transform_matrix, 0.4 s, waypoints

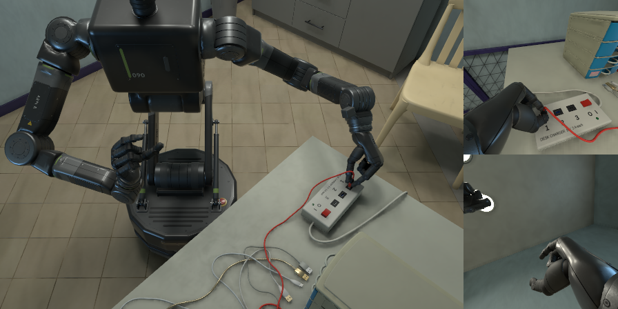R 401 39 243, 1 80 59, 28 -57 77, 28, tips 15 17 125, 15 77 125, 6 44 74, -10 40 66, -22 39 59. L 375 563 58, 39 -38 -84, -67 -74 2, 0, tips 16 -37 124, 17 -53 125, 6 -45 63, -10 -43 56, -22 -42 50. Camera 942 224 826, -65 1 -76, 1 100 0
right matrix: -0.959 0.283 0.006 0.401 -0.163 -0.572 0.804 0.039 0.231 0.770 0.594 0.243; gripper: 0.028; thumb: 0.015 0.017 0.125; index: 0.015 0.077 0.125; middle: 0.006 0.044 0.074; ring: -0.010 0.040 0.066; little: -0.022 0.039 0.059
left matrix: 0.626 -0.673 0.395 0.375 -0.553 -0.740 -0.383 0.563 0.550 0.021 -0.835 0.058; gripper: 0.000; thumb: 0.016 -0.037 0.124; index: 0.017 -0.053 0.125; middle: 0.006 -0.045 0.063; ring: -0.010 -0.043 0.056; little: -0.022 -0.042 0.050

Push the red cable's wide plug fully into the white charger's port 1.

right matrix: -0.960 0.282 0.006 0.401 -0.163 -0.573 0.803 0.039 0.230 0.770 0.595 0.243; ring: -0.010 0.041 0.065; little: -0.021 0.039 0.059
left matrix: 0.629 -0.672 0.391 0.375 -0.554 -0.740 -0.381 0.563 0.546 0.023 -0.838 0.048; thumb: 0.020 -0.066 0.110; index: 0.022 -0.026 0.110; little: -0.021 -0.041 0.051
